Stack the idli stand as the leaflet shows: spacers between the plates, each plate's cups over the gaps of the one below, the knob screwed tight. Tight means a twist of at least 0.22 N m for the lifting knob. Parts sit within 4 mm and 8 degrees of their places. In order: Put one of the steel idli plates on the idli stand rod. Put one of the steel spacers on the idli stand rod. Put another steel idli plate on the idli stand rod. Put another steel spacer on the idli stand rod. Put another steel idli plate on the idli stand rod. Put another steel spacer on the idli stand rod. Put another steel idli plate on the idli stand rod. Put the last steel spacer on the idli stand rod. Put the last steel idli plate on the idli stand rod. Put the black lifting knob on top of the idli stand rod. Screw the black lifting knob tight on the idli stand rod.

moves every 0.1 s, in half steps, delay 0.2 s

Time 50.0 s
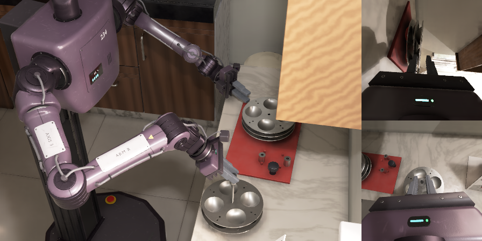C543 R528803513565576498497500400019e423758469 L546829626563505422503400496023e438781697

R497522499500500506500
R499538498501500513500
R497564499 L504500494
R497592497499500509500 L512500486
R503578497501500502500 L516498480
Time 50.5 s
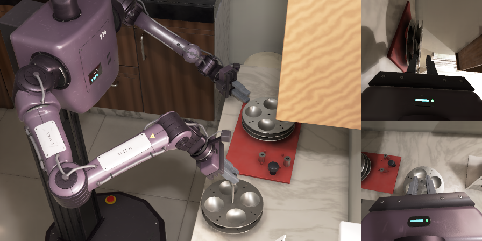C543 R528803513563578498496501400020e425758470 L545829627563505422503400496023e438781697

R495560498 L513494479500500500484
R492548501 L509496481
R492532501 L508496483
R494516500
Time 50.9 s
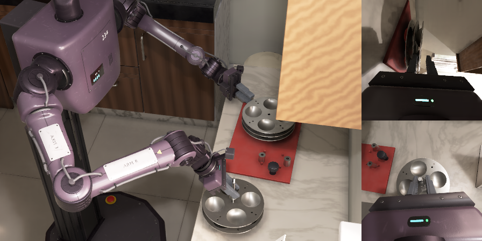C543 R529822513560580499497501400019e423764471 L549829623563505422503400496023e440783696

L501498497
hold
R496500500500500500517 L497498499502500499495
hold
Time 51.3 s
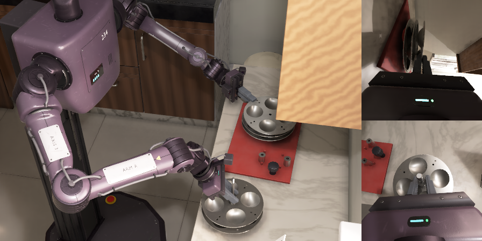C543 R528826513560580498496501400019e423765472 L551829621563505422503400496003e442784695

hold
hold
hold
hold
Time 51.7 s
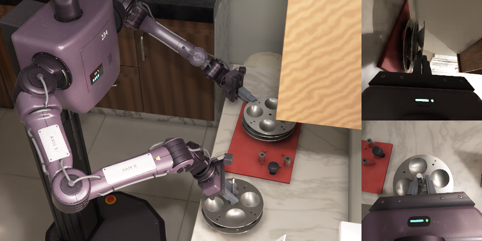C543 R528826513560580498496500400019e422765472 L551829621563506422503400495002e442784695

hold
hold
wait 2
R487484501 L497480499
R474468500 L495458493
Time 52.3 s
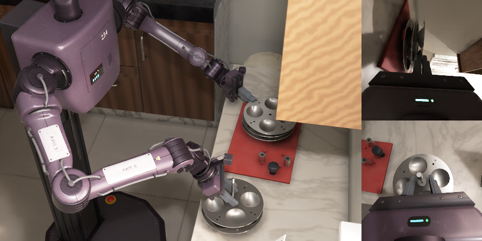C543 R528826513560580498496501400036e423765472 L551829621563506422503400495002e442784695

R456450493500498500500 L486440471500504500500e493490509
R442440486500496500503 L478430448500508500500
R436438471500490500500 L475424435502510499500
R435442458501486502500 L472426427503510501500
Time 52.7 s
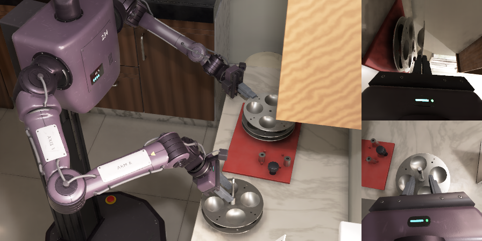C543 R523820513560580499497501400036e419763469 L550822618562507422504400494002e440782697

R436444451501486502500 L473428427503510501500
R438446450501484502495 L473430427503512501500
R439446452501484502500 L471436421503512501500
R442446455500486500500 L467446416503510501500
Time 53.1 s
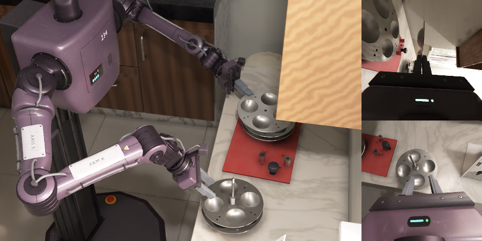C543 R509807505560580504506501400039e405755462 L544806603556510418505400492002e442779699

R452456464500488500505 L465458413503510501500
R464470476500492500500 L464466409503512501500
R483486490500496500500 L464474404503512501500
R495496498 L466482404503510501500
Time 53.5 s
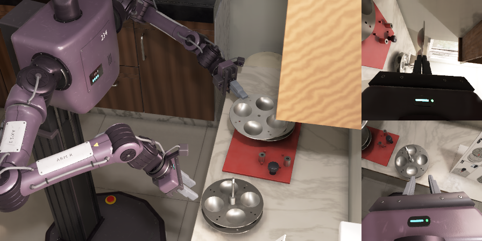C543 R497796495559580510516501401034e388746460 L538794584549513414506401488002e450780697

L467488401503510501500
L466492399503510501500
L464494400503510501500
L463494403503510501500
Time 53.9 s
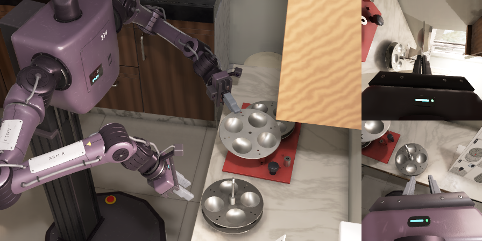C543 R495794494559580511518501402034e385744460 L531791563542516411506401485002e460788687

L465494406502510504500
L468498414502510504500
L475516437501508502500
L485532465500504500500
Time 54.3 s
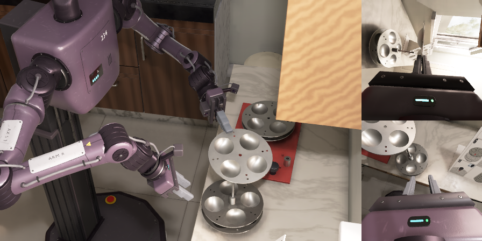C543 R495794494559580511518501402034e385744460 L523789541535520408506402481002e468797671

L491534489
L496524502
L500512504
hold
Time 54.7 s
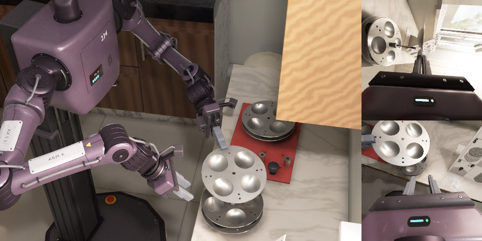C543 R495794494559580511518501402034e385744460 L520795531531521407506402480002e469800663

L499500503
hold
hold
hold
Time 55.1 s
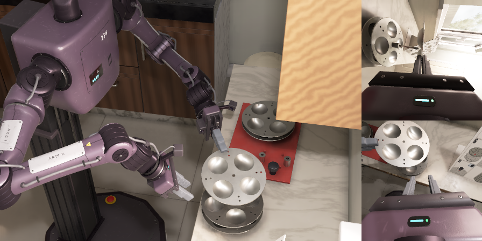C543 R495794494559580511518501402034e385744460 L520797531531521407506402480002e468800663

R498498505 L500496504
R500498506 L500496506
hold
hold
L499498503
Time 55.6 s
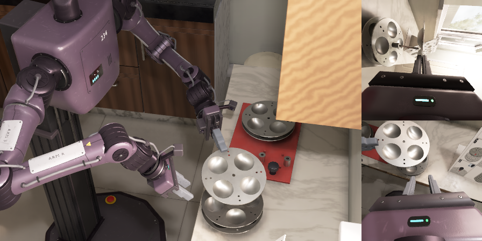C543 R495794494559580511518501402034e386744460 L520797531531521407506402480002e468800664

R497498503
L499500503
L496502502
L496506500
L496506500
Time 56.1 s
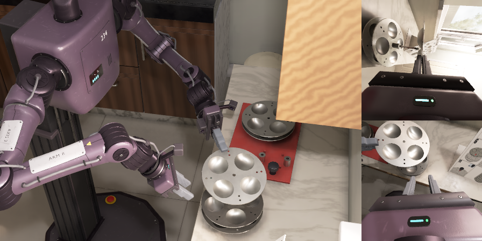C543 R495794494559580511518501402034e386745460 L520797532531521407506402480002e468800664

L496504502
hold
L499500503
hold
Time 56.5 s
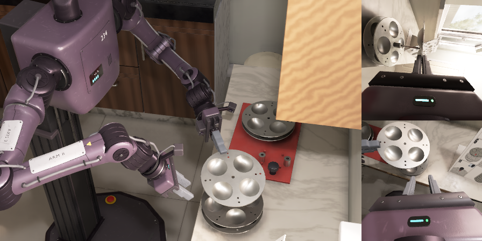C543 R495794494559580511518501402034e386745460 L519799531531521407506402480002e467800664

hold
hold
L499502503
L499506503
L499508503
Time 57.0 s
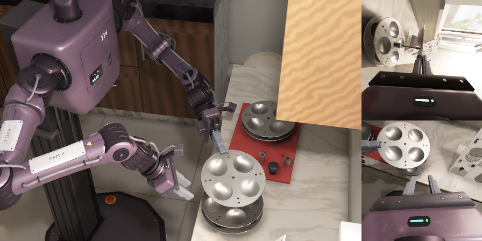C543 R495794494559580511518501402034e386745460 L520799531531521407506402480002e467800664

L499508503
L499508503
L498510501
L498508501
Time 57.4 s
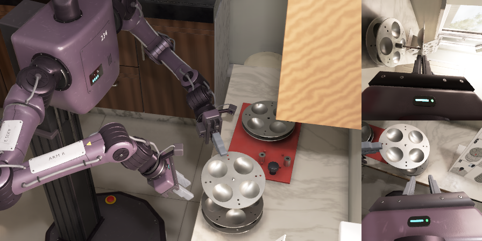C543 R495794494559580511518501402034e386745460 L520801531531521407506402480002e467800664

L498508501
L498508501
L498508501
L499508503
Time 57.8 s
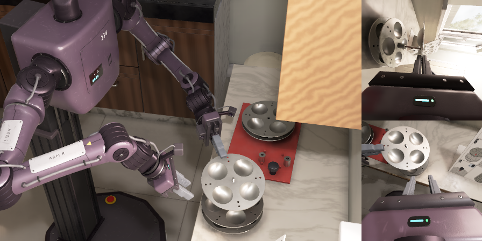C543 R495794494559580511518501402034e386745460 L520803531531521407506402480002e466801664

L499506503
hold
L499498503
hold
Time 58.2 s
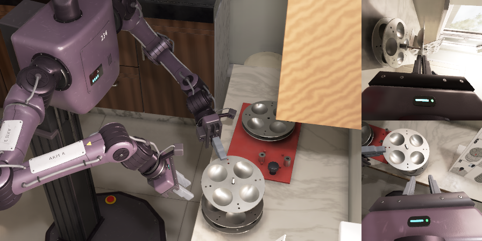C543 R495794494559580511518501402034e386745460 L520805531531521407506402480002e466801664

hold
L499518503493502499500
L499542503485502495500
L499560503482502494500e469516489
L497562503482502494500e472516486
L497550503487500495500e486510487
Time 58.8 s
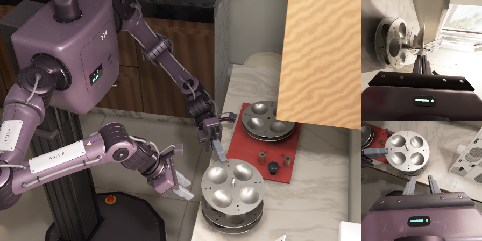C543 R495794494559580511518501402034e386745460 L520808531531518406505402483002e464802664

L499534503494500496520
L499516503497500499500
L499504503
hold
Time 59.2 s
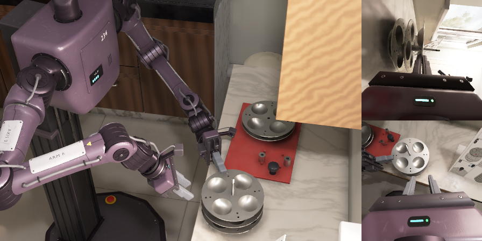C543 R495794494559580511518501402034e386745460 L520821532530506405501400494002e460804662

hold
hold
hold
hold
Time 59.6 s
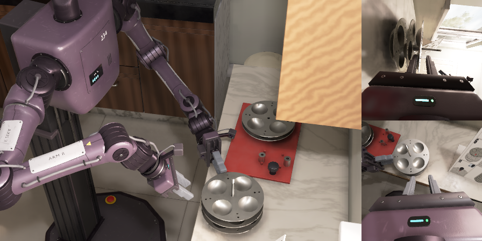C543 R495794494559580511518501402034e386745460 L520822532530505405501400495022e459804661

L492498523
L486498549500498500503
L487498577501490502500
R500498506 L493496596501482502510
R513498521 L502496603501472502500
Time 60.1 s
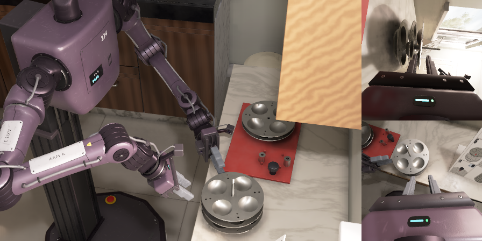C543 R495794494559580511518501402034e386745460 L518822539532506405502400494022e458803666

R532502539500498500500 L509498605501466502506
R550506561500496500500 L515500609503462501500
R562508576e602524511 L517500612503462503504
R568510584500496500500 L518506614502462504500
